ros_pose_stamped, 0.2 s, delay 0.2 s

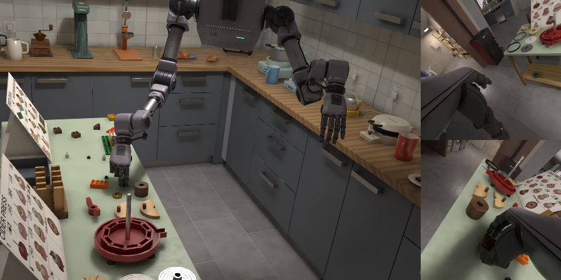R 594 -274 861, 0 0 -100, 97 24 0, 41, tips 15 20 124, 23 76 125, 5 75 125, -11 40 66, -27 37 60. L 593 425 1179, 0 0 -100, -100 0 0, 96, tips 15 12 123, 26 -105 124, 5 -106 125, -16 -106 122, -40 -102 103. Base. Camera 2054 225 1730, -91 -11 -40, -17 98 10
right_pose: {position: {x: 0.5939, y: -0.2739, z: 0.8612}, orientation: {x: -0.618, y: -0.786, z: 0.002, w: 0.001}}
right_gripper: {position: 0.0405}
right_thumb: {thumb_x: 0.0153, thumb_y: 0.0200, thumb_z: 0.1240}
right_index: {index_x: 0.0231, index_y: 0.0755, index_z: 0.1251}
right_middle: {middle_x: 0.0050, middle_y: 0.0754, middle_z: 0.1251}
right_ring: {ring_x: -0.0113, ring_y: 0.0399, ring_z: 0.0655}
right_little: {little_x: -0.0269, little_y: 0.0370, little_z: 0.0597}
left_pose: {position: {x: 0.5927, y: 0.4247, z: 1.1788}, orientation: {x: -0.707, y: 0.707, z: 0.000, w: 0.000}}
left_gripper: {position: 0.0960}
left_thumb: {thumb_x: 0.0150, thumb_y: 0.0120, thumb_z: 0.1231}
left_index: {index_x: 0.0259, index_y: -0.1054, index_z: 0.1244}
left_middle: {middle_x: 0.0050, middle_y: -0.1062, middle_z: 0.1253}
left_ring: {ring_x: -0.0161, ring_y: -0.1063, ring_z: 0.1217}
left_little: {little_x: -0.0397, little_y: -0.1020, little_z: 0.1032}
base: {forward: 0.0000, left: 0.0000, turn_left: 0.000}

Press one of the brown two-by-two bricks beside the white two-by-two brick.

right_pose: {position: {x: 0.5939, y: -0.2727, z: 0.8591}, orientation: {x: -0.618, y: -0.786, z: 0.002, w: -0.001}}
right_gripper: {position: 0.0400}
right_thumb: {thumb_x: 0.0151, thumb_y: 0.0210, thumb_z: 0.1240}
right_index: {index_x: 0.0232, index_y: 0.0735, index_z: 0.1251}
right_middle: {middle_x: 0.0050, middle_y: 0.0721, middle_z: 0.1253}
right_ring: {ring_x: -0.0113, ring_y: 0.0399, ring_z: 0.0666}
right_little: {little_x: -0.0269, little_y: 0.0380, little_z: 0.0597}
left_pose: {position: {x: 0.5927, y: 0.4246, z: 1.1787}, orientation: {x: -0.707, y: 0.707, z: 0.000, w: 0.000}}
base: {forward: -0.0001, left: 0.0001, turn_left: 0.000}
